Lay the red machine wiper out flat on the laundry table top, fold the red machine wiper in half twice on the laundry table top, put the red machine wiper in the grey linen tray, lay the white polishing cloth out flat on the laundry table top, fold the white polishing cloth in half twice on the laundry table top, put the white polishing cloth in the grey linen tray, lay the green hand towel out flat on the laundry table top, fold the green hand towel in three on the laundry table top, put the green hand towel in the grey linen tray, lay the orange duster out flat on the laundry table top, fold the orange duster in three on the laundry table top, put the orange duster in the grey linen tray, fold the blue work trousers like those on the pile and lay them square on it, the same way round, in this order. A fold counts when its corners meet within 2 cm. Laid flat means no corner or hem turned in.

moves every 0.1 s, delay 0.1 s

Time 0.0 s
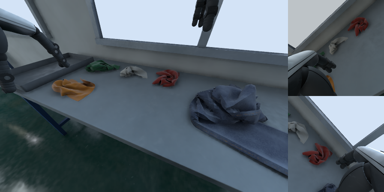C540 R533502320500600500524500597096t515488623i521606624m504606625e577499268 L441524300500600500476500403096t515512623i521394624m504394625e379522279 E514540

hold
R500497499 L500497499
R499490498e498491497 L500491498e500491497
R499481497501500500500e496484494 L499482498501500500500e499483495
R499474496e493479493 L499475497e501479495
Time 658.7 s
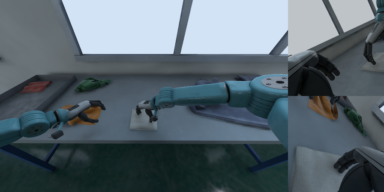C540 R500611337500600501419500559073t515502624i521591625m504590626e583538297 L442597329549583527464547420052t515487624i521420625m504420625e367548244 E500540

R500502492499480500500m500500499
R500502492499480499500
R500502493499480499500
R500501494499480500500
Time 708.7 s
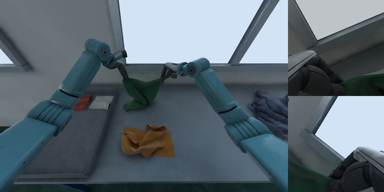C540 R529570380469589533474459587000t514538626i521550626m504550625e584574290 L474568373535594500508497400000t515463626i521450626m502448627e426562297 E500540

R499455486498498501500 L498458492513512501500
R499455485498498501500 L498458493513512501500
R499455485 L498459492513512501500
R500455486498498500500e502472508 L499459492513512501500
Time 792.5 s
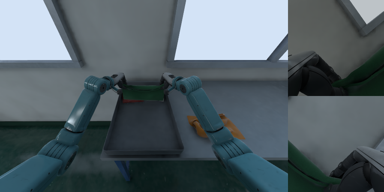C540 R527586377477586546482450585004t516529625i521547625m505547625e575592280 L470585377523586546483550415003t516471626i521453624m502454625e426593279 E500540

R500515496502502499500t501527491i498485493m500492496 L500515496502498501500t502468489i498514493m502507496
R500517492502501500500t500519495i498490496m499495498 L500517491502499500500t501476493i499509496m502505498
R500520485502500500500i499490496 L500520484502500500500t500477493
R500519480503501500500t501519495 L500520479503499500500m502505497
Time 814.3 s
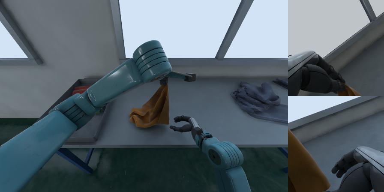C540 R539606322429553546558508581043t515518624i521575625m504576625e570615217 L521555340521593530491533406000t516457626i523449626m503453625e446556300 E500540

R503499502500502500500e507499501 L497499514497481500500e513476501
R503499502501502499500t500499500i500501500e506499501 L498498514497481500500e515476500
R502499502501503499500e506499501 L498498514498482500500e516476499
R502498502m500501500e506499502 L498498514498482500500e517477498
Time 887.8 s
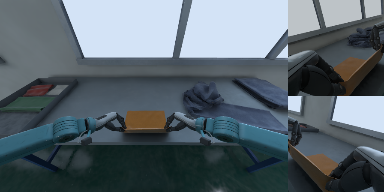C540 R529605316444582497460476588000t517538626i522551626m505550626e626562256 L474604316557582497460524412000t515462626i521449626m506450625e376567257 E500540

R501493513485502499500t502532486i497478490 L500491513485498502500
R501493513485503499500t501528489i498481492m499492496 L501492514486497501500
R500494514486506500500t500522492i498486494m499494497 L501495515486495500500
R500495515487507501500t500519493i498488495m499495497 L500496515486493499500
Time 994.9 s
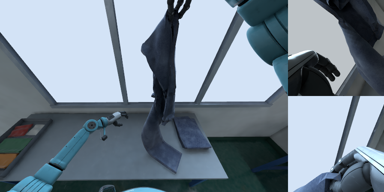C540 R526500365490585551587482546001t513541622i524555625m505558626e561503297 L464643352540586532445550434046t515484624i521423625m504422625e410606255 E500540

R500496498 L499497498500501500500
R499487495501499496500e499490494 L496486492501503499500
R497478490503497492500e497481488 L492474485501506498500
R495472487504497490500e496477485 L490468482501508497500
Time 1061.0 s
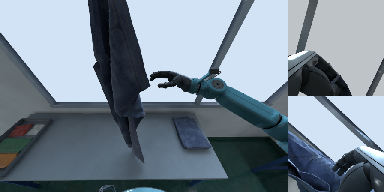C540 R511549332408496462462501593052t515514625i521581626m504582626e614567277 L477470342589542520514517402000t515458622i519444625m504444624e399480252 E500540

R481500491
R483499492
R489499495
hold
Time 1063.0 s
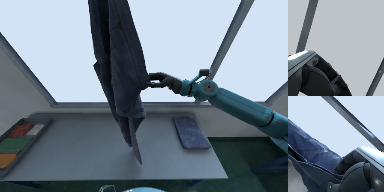C540 R502549329408496462462500593008t516539621i520559623m504565624e612566280 L477470342589542520514517402000t515458622i519444625m504444624e399480252 E500540

Rt500505499i500497499m500497500
Rt502518494i500487496m501492498
Rt502520492i500486495m501492497
Rt502516493i500489496m500493498
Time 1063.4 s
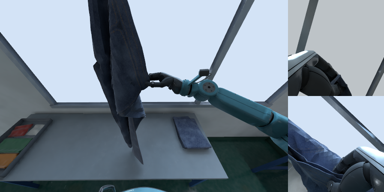C540 R502549329408496462462500593002t516542621i521557623m504560623e612566280 L477470342589542520514517402000t515458622i519444625m504444624e399480252 E500540

Ri499488496
Rt502515493m500496499
Rt502516493i499486495m500495499
Rt502517493
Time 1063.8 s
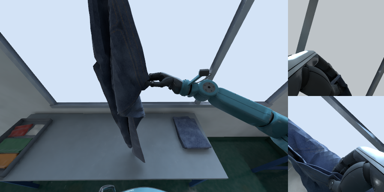C540 R502549329408496462462501593000t516543621i521558624m504558623e612566280 L477470342589542520514517402000t515458622i519444625m504444624e399480252 E500540

Ri499485494m500494498
Rt502518492
Ri499484494m501493498
Rt503519492
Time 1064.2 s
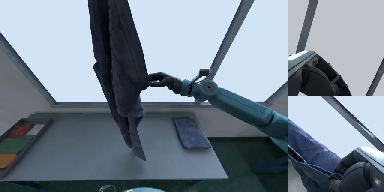C540 R502549329408496462462500593000t516543621i520557624m504557624e612566280 L477470342589542520514517402000t515458622i519444625m504444624e399480252 E500540

hold
Ri499483493
Rt502520491m500493497
hold
Ri500482493
hold
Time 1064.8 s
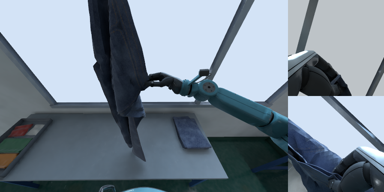C540 R502549329408496462462500593000t515543622i519558625m505556624e612566280 L477470342589542520514517402000t515458622i519444625m504444624e399480252 E500540

Rt503521490m500492496
Ri500482492
hold
hold
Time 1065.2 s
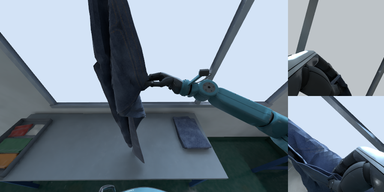C540 R502549329408496462462500593000t515542622i520557625m504556624e612566280 L477470342589542520514517402000t515458622i519444625m504444624e399480252 E500540

hold
hold
hold
hold
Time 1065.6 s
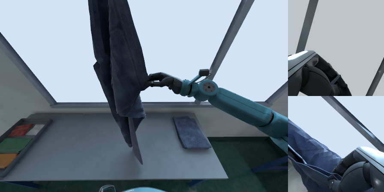C540 R502549329408496462462501593000t516542622i520557625m504556624e612566280 L477470342589542520514517402000t515458622i519444625m504444624e399480252 E500540

hold
hold
hold
hold
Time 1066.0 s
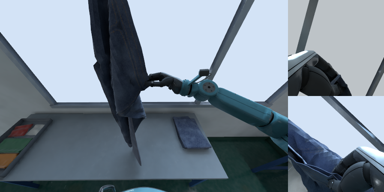C540 R502549329408496462462501593000t516542622i520557625m504556624e612566280 L477470342589542520514517402000t515458622i519444625m504444624e399480252 E500540

hold
hold
hold
hold
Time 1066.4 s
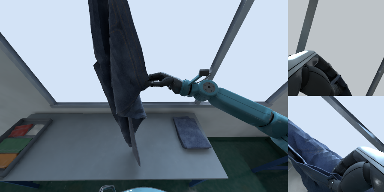C540 R502549329408496462462501593000t515542622i520557625m504556624e612566280 L477470342589542520514517402000t515458622i519444625m504444624e399480252 E500540

hold
R512491502504502495500 L497500500e495504504
R525482506507504491500 L494501500e492507505
R530478508509506489500 L492502500
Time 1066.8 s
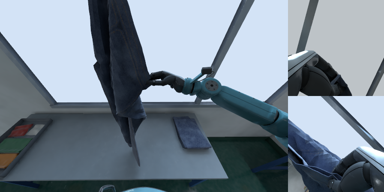C540 R507545330406504465465498594000t516542622i520557625m504556624e615560279 L475470342589542520514518403000t515458622i519444625m504444624e397482253 E500540

R529479508509506489500 L493502500
R529478509509505489500 L493502500
R529479509508505489500 L492502499e491508503
R529478508509506489500 L492503500e491509504
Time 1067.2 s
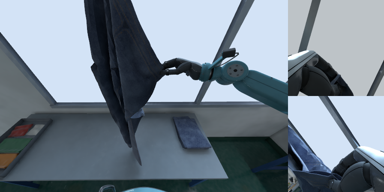C540 R518538334406521473471492595000t516542622i520557625m504556624e620551276 L473471343589542520514518403000t515458622i519444625m504444624e396483253 E500540

R528477508509506489500 L491502501e492508503
R524473506508506489500 L492502500e493507503
R519469503508507489500 L492502500e493507502
R515466502508508488500 L493503500e493507502
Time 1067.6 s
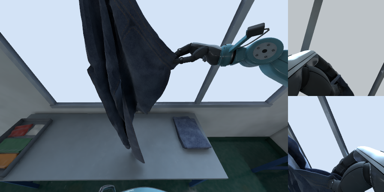C540 R529529337409538485478484596000t516542622i520557625m504556624e624542271 L469473343589542520514518403000t515458622i519444625m504444624e392487254 E500540

R515466503508509488500 L492503499e493508502
R515466504508509489500 L491503499e493508502
R515468504508508489500 L492504499e493508502
R515467504508508488500 L492503500e493508502
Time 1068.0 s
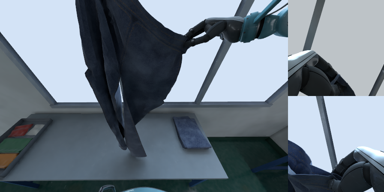C540 R536514340417556503487475596000t516542622i520557625m504556624e624530270 L466475343589541520514517402000t515458622i519444625m504444624e388491255 E500540

R515467503508508488500 L492503500e493508502
R509467503508509489500 L492503500e494508502
R503468502507510489500 L492503500e494508502
R500467501506511489500 L492503500e494509502
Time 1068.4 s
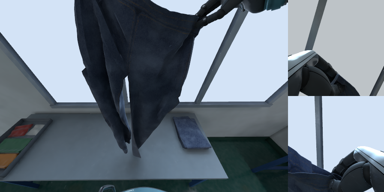C540 R541501342429568520495467594000t515543622i520557625m504556624e621521271 L462477343589541520514517403000t515458622i519444625m504444624e385494256 E500540

R499466500506511489500 L491503500e494509502
R498467499506511489500 L491503500e494508502
R499467500506511489500 L492503500e494508502
R499468501506510489500 L492504500e495508502
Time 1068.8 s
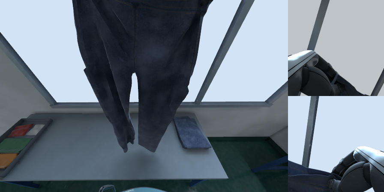C540 R541487343445575536503459591000t515543622i520557625m504556624e614509274 L459478344589541520514517403000t515458622i519444625m504444624e383498257 E500540

R499470501506510490500 L492503499e495508501
R499480500504506493500 L495502499
hold
Li501517493
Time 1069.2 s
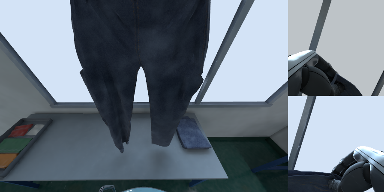C540 R541479344457578544507454588000t515543622i521557625m504556624e609502274 L457479343589541520514517403000t515458622i519444625m504444624e382500257 E500540

hold
hold
R500499499
Lt502478490m501508497
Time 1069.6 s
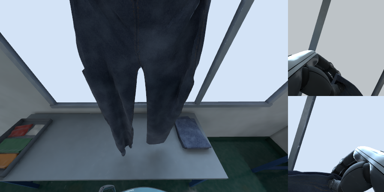C540 R541479344457578544507454588000t515543622i521557625m504556624e609502274 L457479343589541520514517402000t516458622i523445625m504444624e381500257 E500540

hold
hold
Lt502477489i497517492
Lm500508496
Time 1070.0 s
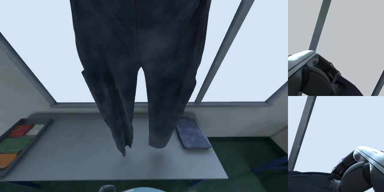C540 R541479344456578544507454588000t515543622i521557625m504556624e609502274 L457479343589542520514517402000t516458622i522445625m504445625e382500257 E500540

hold
hold
hold
hold
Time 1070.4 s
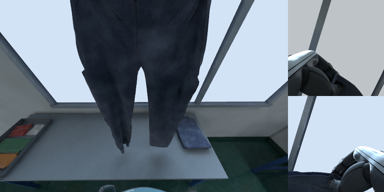C540 R541479344456578544507454588000t515543622i521557625m504556624e609502274 L457479343589541520514517402000t515458622i520445625m504445625e382500257 E500540

hold
hold
hold
hold
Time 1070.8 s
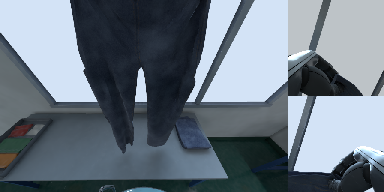C540 R541479344456578544507454588000t515543622i521557625m504556624e609502274 L457479343589542520514517402000t515458622i520445625m504445625e382500257 E500540

hold
hold
hold
hold
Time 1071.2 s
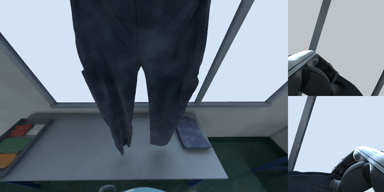C540 R541479344456578544507454588000t515543622i521557625m504556624e609502274 L457479343589541520514517402000t515458622i520445625m504445625e382500257 E500540

hold
hold
hold
hold
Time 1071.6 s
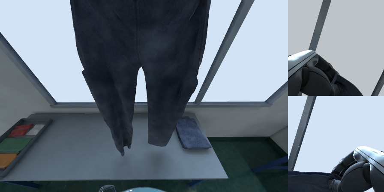C540 R541479344456578544507454588000t515543622i521557625m504556624e609502274 L457479343589541520514517402000t515458622i520445625m504445625e382500257 E500540

hold
hold
hold
hold
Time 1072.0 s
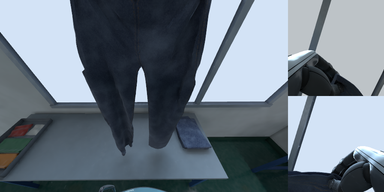C540 R541479344456578544507454588000t515543622i521557625m504556624e609502274 L457479343589541520514517402000t515458622i520445625m504445625e382500257 E500540

hold
hold
hold
hold
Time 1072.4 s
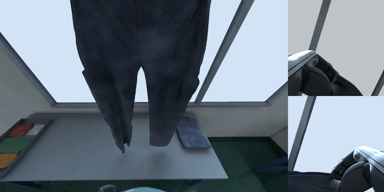C540 R541479344456578544507454588000t515543622i521557625m504556624e609502274 L457479343589541520514517402000t515458622i520445625m504445625e382500257 E500540

hold
hold
hold
hold
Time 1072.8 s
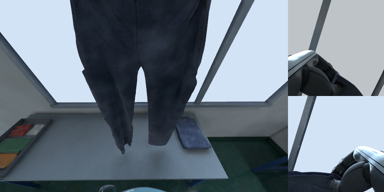C540 R541479344456578544507454588000t515543622i521557625m504556624e609502274 L457479343589541520514517402000t515458622i520445625m504445625e382500257 E500540

hold
hold
hold
hold
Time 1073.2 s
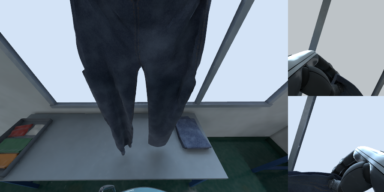C540 R541479344456578544507454588000t515543622i521557625m504556624e609502274 L457479343589541520514517402000t515458622i520445625m504445625e382500257 E500540

hold
hold
hold
hold
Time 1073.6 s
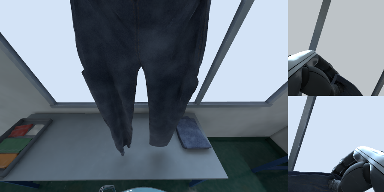C540 R541479344456578544507454588000t515543622i521557625m504556624e609502274 L457479343589541520514517402000t515458622i520445625m504445625e382500257 E500540

hold
hold
hold
hold
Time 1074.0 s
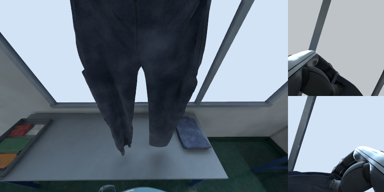C540 R541479344456578544507454588000t515543622i521557625m504556624e609502274 L457479343589541520514517402000t515458622i520445625m504445625e382500257 E500540

hold
hold
hold
hold
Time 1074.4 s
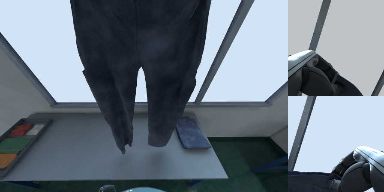C540 R541479344456578544507454588000t515543622i521557625m504556624e609502274 L457479343589541520514517402000t515458622i520445625m504445625e382500257 E500540

hold
hold
hold
hold
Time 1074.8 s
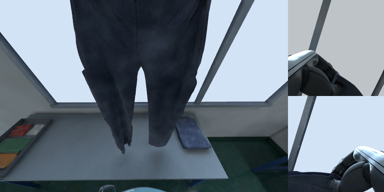C540 R541479344456578544507454588000t515543622i521557625m504556624e609502274 L457479343589541520514517402000t515458622i520445625m504445625e382500257 E500540

hold
hold
hold
hold
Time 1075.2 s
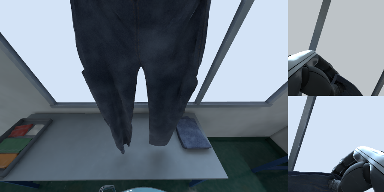C540 R541479344456578544507454588000t515543622i521557625m504556624e609502274 L457479343589541520514517402000t515458622i520445625m504445625e382500257 E500540

hold
hold
hold
hold
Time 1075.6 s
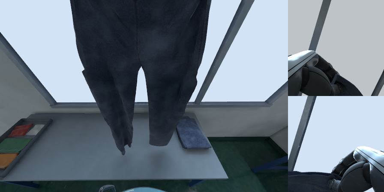C540 R541479344456578544507454588000t515543622i521557625m504556624e609502274 L457479343589542520514517402000t515458622i520445625m504445625e382500257 E500540

hold
hold
hold
hold
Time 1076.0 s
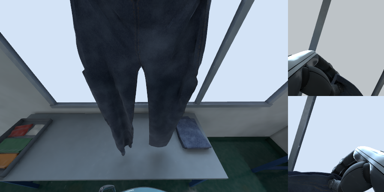C540 R541479344456578544507454588000t515543622i521557625m504556624e609502274 L457479343589541520514517402000t515458622i520445625m504445625e382500257 E500540

hold
hold
hold
hold
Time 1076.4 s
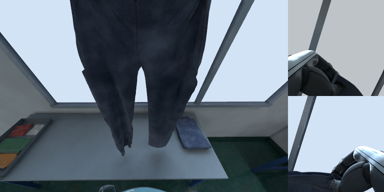C540 R541479344456578544507454588000t515543622i521557625m504556624e609502274 L457479343589541520514517402000t515458622i520445625m504445625e382500257 E500540

hold
hold
hold
hold
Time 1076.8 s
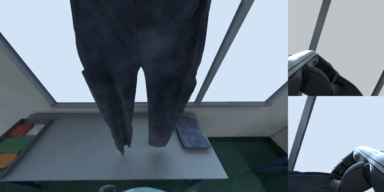C540 R541479344456578544507454588000t515543622i521557625m504556624e609502274 L457479343589541520514517402000t515458622i520445625m504445625e382500257 E500540

hold
hold
hold
hold
